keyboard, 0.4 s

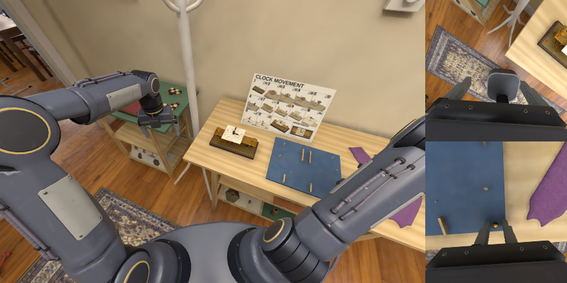R 560 711 243, 0 100 0, 92 0 -39, 28. L -201 486 427, 0 100 0, 99 0 11, 110. Base. Camera 736, 0 78 62, 100 0 0

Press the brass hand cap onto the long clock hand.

R> x28
